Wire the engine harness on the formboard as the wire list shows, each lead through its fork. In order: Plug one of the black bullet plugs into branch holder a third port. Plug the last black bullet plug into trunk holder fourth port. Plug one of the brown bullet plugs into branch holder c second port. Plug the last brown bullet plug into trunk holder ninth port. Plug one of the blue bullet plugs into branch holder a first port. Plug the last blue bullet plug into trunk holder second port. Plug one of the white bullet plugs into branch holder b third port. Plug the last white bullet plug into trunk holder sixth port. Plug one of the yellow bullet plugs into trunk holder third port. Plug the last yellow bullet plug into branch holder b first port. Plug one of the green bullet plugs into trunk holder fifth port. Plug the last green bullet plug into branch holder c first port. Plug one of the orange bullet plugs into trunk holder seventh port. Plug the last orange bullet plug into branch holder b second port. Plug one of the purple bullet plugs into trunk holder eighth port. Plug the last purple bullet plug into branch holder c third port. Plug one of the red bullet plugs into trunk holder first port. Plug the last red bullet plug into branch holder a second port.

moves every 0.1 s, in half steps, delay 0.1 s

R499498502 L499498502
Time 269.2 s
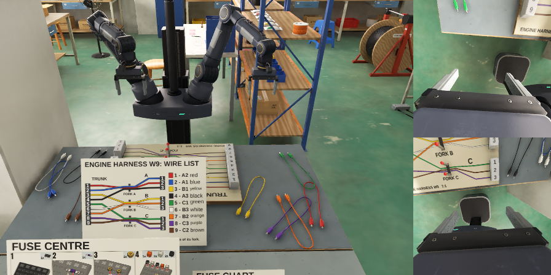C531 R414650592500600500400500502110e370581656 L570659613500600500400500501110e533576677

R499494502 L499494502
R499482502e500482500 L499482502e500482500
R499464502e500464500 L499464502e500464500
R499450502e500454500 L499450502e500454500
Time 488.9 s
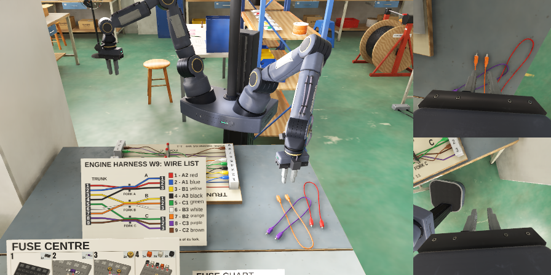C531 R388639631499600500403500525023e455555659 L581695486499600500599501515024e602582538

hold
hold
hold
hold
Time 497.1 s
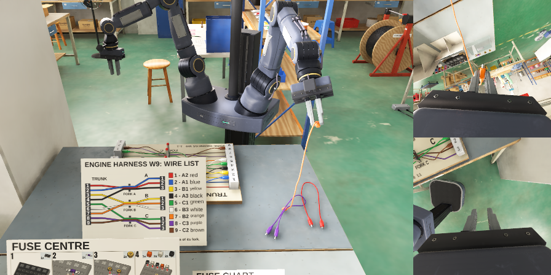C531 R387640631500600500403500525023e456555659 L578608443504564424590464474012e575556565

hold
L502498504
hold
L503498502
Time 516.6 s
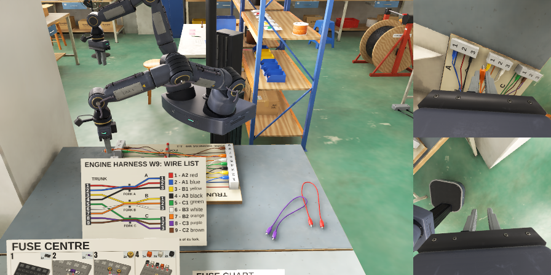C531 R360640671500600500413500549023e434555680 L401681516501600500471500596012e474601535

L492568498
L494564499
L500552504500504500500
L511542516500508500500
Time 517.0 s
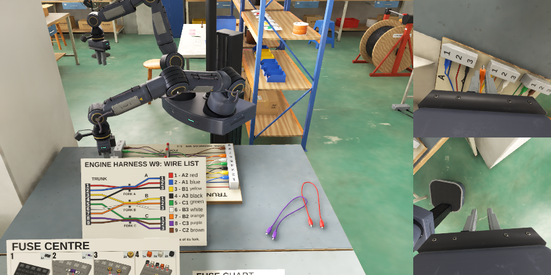C531 R360640671500600500413500549023e434555680 L398697515501600500471500596012e469613534

L525530532499514502500
L538516546501522503500
L543502552502526501500
L546498556501526498500
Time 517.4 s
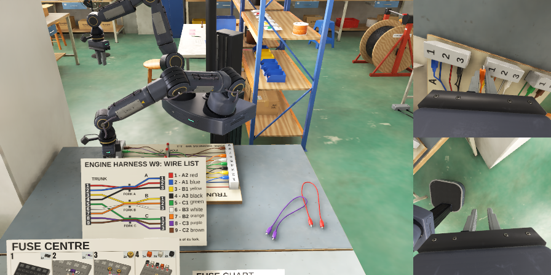C531 R360640671500600500413500549023e434555680 L403703522499600500483500599012e474607533

L541504553500522500500
L530514539500516500500
L519526526500512500500
L505532510
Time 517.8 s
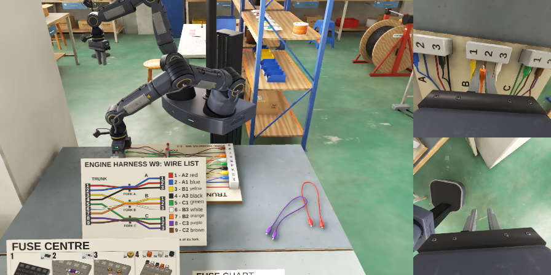C531 R360640671500600500413500549023e434555680 L410705532500600500498500600012e476603533

L501528503
hold
hold
hold
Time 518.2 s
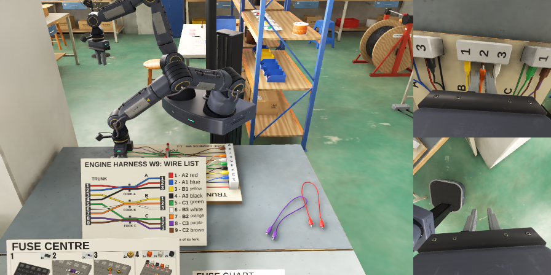C531 R359640671500600500413500549023e434555680 L410710533500600500499500600012e474605533

hold
hold
L496498500
L487498499
L484500500
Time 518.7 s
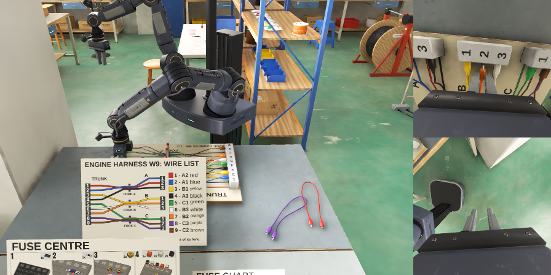C531 R360640671500600500413500549023e434555680 L409709532500600500499500600012e474605533

L484500500
L486500501
L483498501
L480500502
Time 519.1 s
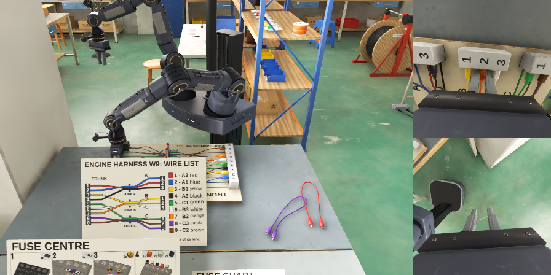C531 R360640671500600500413500549023e434555680 L407710532501600500499500600012e472608534

L478500501501500503500
L486500501
hold
L490498501
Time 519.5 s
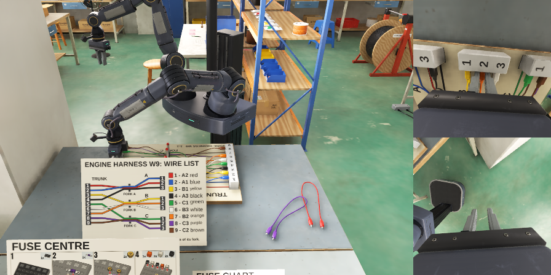C531 R360639671500600500413500549023e433555680 L406710532502600500499500600012e470609535

L497498501e507500492
L499498502
L502498501
hold
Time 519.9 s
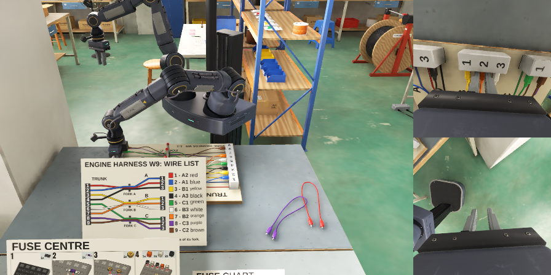C531 R359640671500600500413500549023e433556680 L406710532501600500499500600012e471609534

L502498501
hold
hold
L502498501500500500514
L502498501500500500512
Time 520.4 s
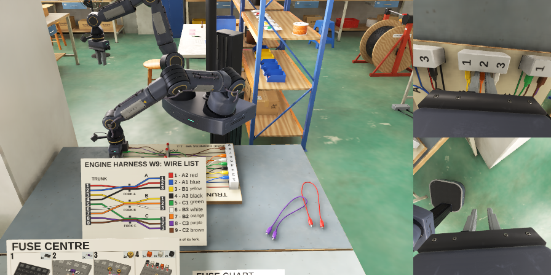C531 R360640671500600500413500549023e434555680 L406710532500600500499500600012e472609534

hold
hold
hold
hold
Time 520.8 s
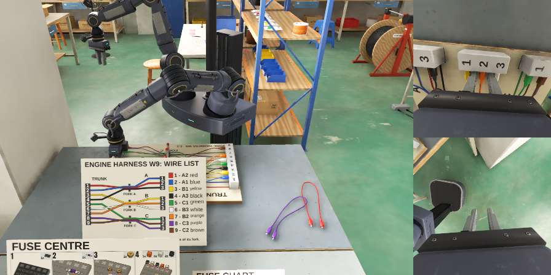C531 R360640671500600500413500549023e434555680 L405710532500600500499500600024e472609534

L504486500
L504460500
L513430498
L527402493499498502500
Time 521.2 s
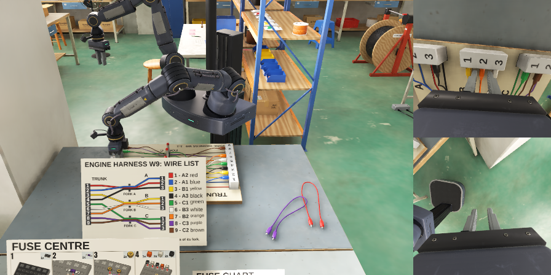C531 R360640671500600500413500549023e434555680 L406702532500600500499500600024e474604534

L554404484500492500500
L583428471500488500500
L607460462501484498500
L615484460503482499500e590456475
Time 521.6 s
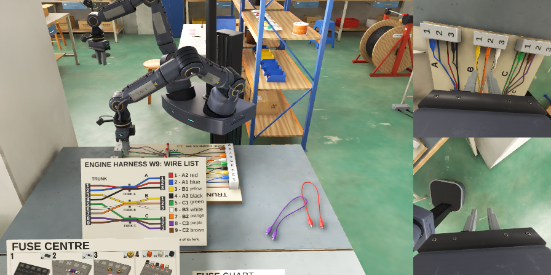C531 R360640671500600500413500549023e434555680 L419688528500600499493501600024e485591533

L616496458502482501500e589464477
L618500452500482500500e586468484
L621500451501482498500
L622502452501482498500
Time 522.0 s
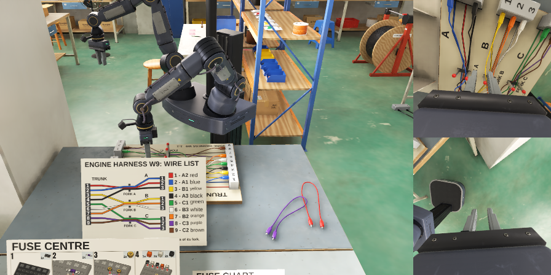C531 R360640671500600500413500549023e433555680 L447687517500600500478500598024e508581529

L620502456500482500500
L622502457500482500500
L622500457500482500500
L621500458500480500500
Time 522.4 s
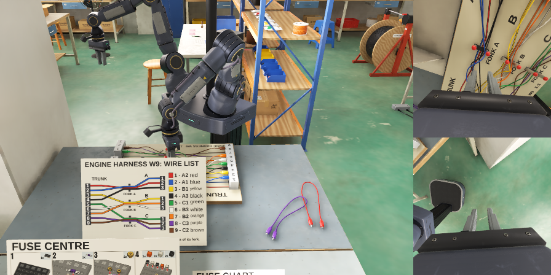C531 R360640671500600500413500549023e433555680 L472687508499600500465499594024e525575531

L619500457499480497500
L624500453499482497500
L621500454500482500500
L622504457500482500500e560500513
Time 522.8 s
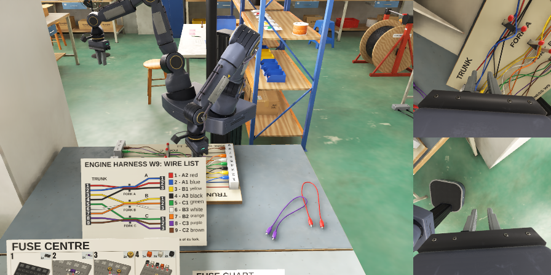C531 R360640671500600500413500549023e433555680 L497687499500600500452500588024e538572534

L618504455500482500500
L618504452500482500500
L608500437500480500500
L587500417498478499500
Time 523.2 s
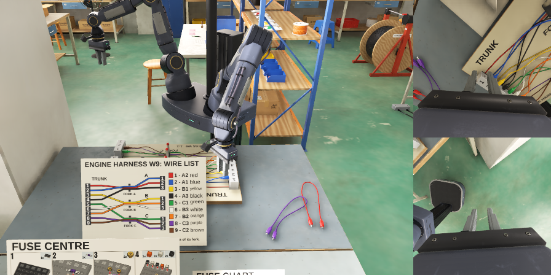C531 R360639671500600500413500549023e433555680 L521688488499600501441499581024e548574535

L558500397498476499500
L528500384500476500500
L504500377500478500500
L490504377498480499500
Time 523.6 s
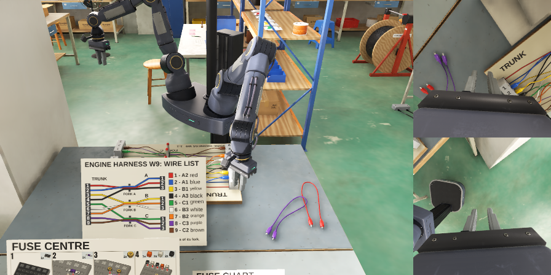C531 R360639670500600500413500549023e433555680 L529688464499600501428499570024e548585525

L486508380498480499500
L488512388498480499500
L492518413498484499500
L494526445
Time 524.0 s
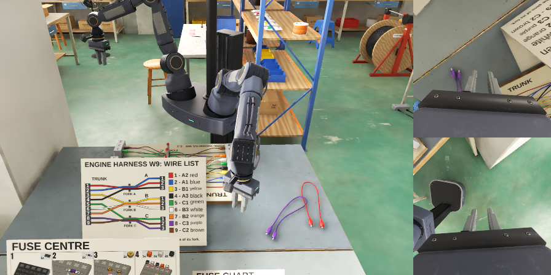C531 R360639670500600500413500549023e434555680 L527691441500600501419499559024e540605513

L497526475498496499500
hold
L500502500
hold
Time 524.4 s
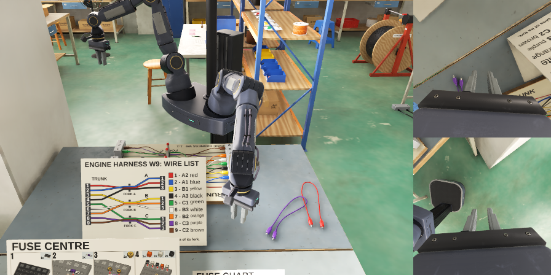C531 R360639671500600500413500549023e434555680 L526695437500600500418500558024e538611510

hold
L499498502
hold
L498496503
L498496503
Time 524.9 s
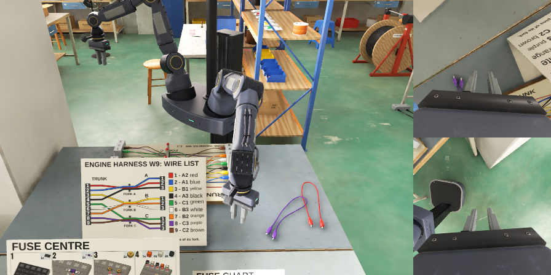C531 R360639670500600500413500549023e434555680 L526695437500600500418500558024e538611510

L498496503
hold
hold
hold
B495503500
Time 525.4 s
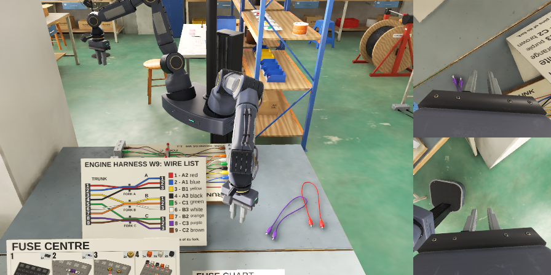C531 R360639670500600500413500549023e434555680 L526695438500600500418500558024e538610510

B483509499
B469517499
B458524499
B455527499
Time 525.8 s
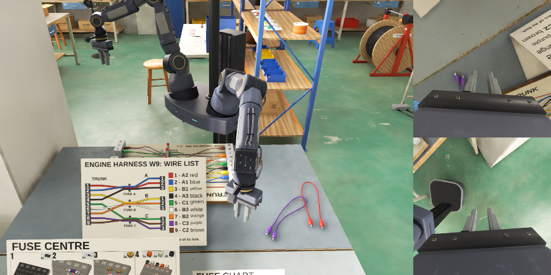C531 R366640673500600500413500549023e441555683 L532695440501600500419500558024e545610513

B455526498
B461522498
B473515499
hold
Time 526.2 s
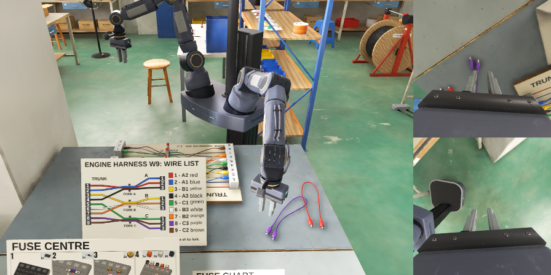C531 R390639680500600500413500550023e464555689 L554695446500600500419500558024e567610519

hold
hold
L498524492500500500503 B499500500
L502548485
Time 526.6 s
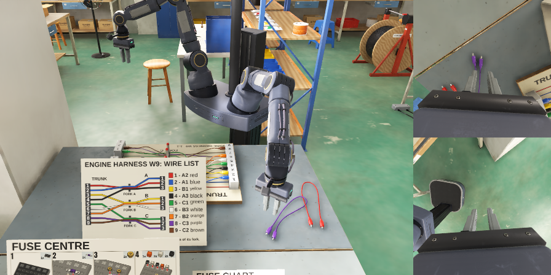C531 R390640680500600500413500549023e464555689 L554695446500600500419500558024e567612518

L500566481500498500500
L495566481
L496564488498500499495
L500554493
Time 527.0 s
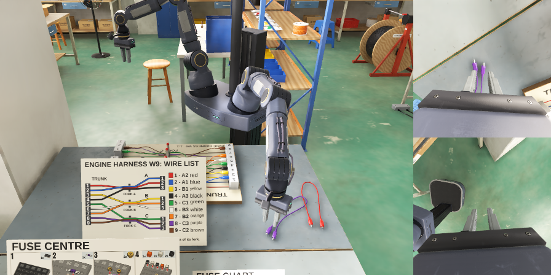C531 R391639680500600500413500549023e465555690 L554707442500600501418500558027e564624516

L504538498
L502530501500500500505
L502520504
L505520508
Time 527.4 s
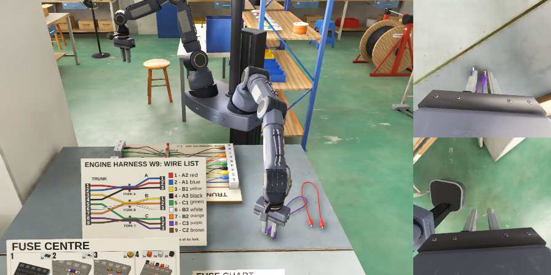C531 R391639680500600500413500549023e465555690 L554716441501600500418500558022e562634515

L510522515
L515522521502500501500
L520522529
L523522532
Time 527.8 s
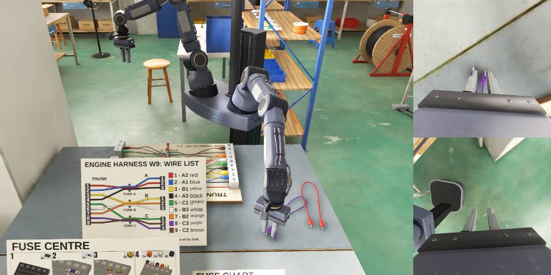C531 R391640681500600500413500550023e464555690 L555716442500600498418501558022e564630515

L523522532
L522522530
L518522525
hold
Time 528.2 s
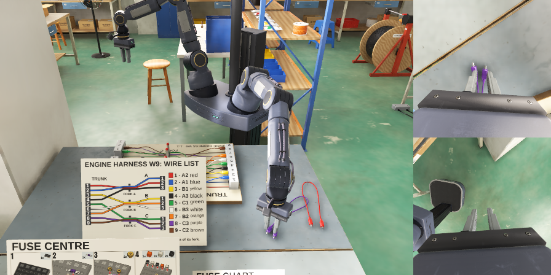C531 R391640681500600500413500549023e465555690 L558716446499600498418500558022e569623516

hold
hold
L505512510
L501502505
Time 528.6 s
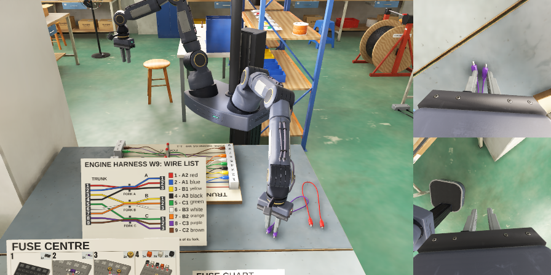C531 R391640681500600500413500549023e464555690 L558716446499600498418501558022e569623516

L494496499
R502498501 L486490492
L475488483500496500500
L471494475500494500500
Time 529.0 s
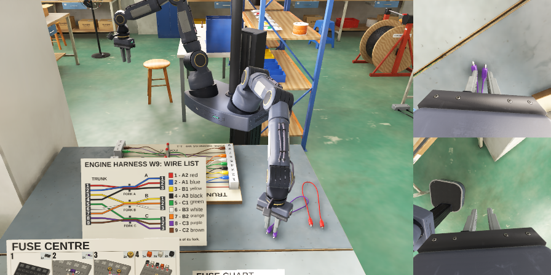C531 R391639680500600500413500549023e465556690 L556715445500600500418500558022e565626516

L474504477
L483512485500498500500
L492518493
L498520499
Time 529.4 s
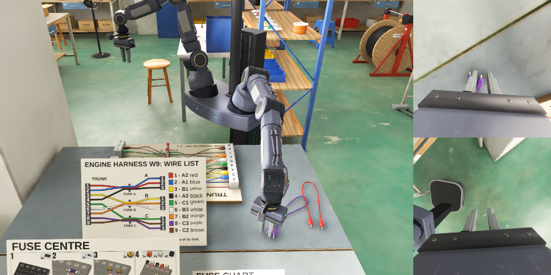C531 R391639680500600500413500549023e465555690 L551716440500600500417500555022e560635515

L499514502
L502504501
hold
hold
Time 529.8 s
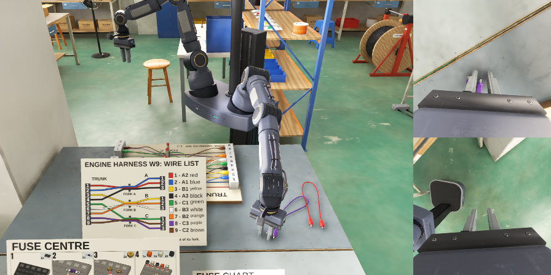C531 R391639680500600500413500549023e465555690 L551719440500600500416500555022e558640515

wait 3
L503500502
hold
hold
L508500510
L515498521
L520498529
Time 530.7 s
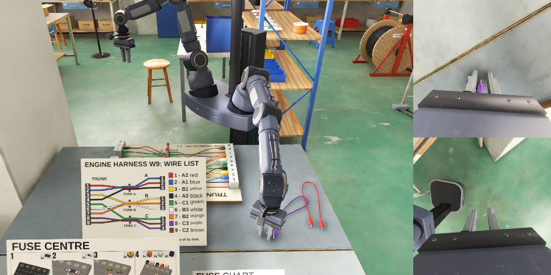C531 R391639680500600500413500549023e465555690 L552719441500600500417500555022e562634515

L517498529
L514498527
L514498523
L510498515
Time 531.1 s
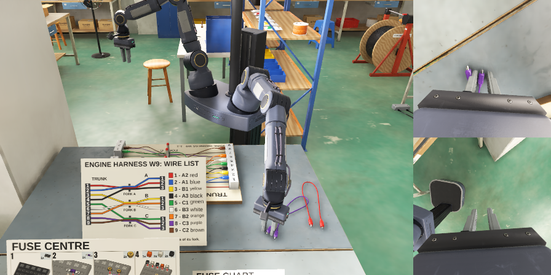C531 R391639680500600500413500549023e465555690 L555719446500600500417500555022e567625516

L505498508
hold
hold
L499498502500500500479
hold
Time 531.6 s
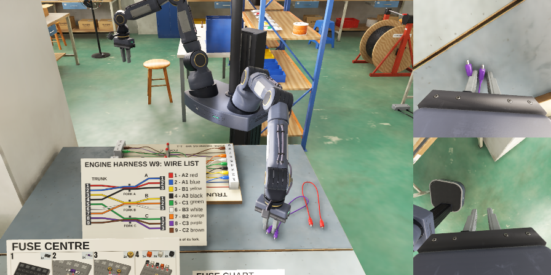C531 R391639680500600500413500549023e465555690 L556719447500600500416500555022e567624516

hold
L502498501
hold
hold
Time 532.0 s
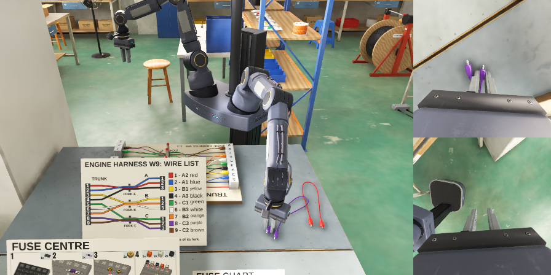C531 R391639680500600500413500549023e465555690 L556719447500600500416500555012e567624516

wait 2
L501474503
L501446503
L500414504500498500500
L502396508500494500500
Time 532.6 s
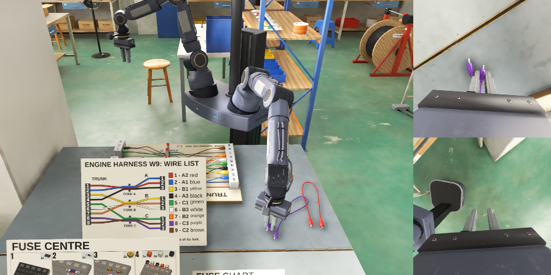C531 R391639680500600500413500549023e465555690 L556714447500600500416500555012e568620517

L510382511503480502500
L517384518506466506500
L524394522506454506500e526440527
L530408528506444509500
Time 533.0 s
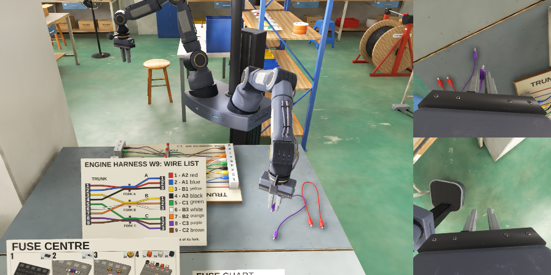C531 R391639680500600500413500549023e465555690 L559688450497600502408497539012e571602523

L532420531507436511500
L532432531507436511500
L534432532504434512500
L534432532502434513500
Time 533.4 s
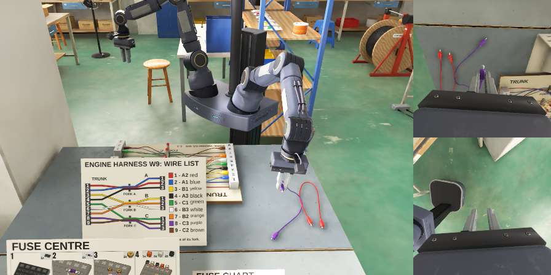C531 R391639680500600500413500549023e465555690 L565672456489599503401489495012e578590530

L534430532502434513500
L535430531502434513500
L536432529497436512500
L537432527496436511500
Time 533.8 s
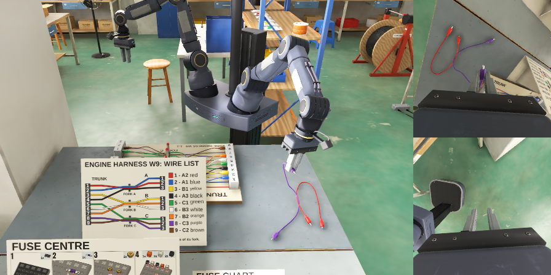C531 R391639680500600500413500549023e465555690 L572658462480598496416481449012e582578542

L537430527496434511500
L536430526496434511500
L536436526494436510500
L539434528492434509500
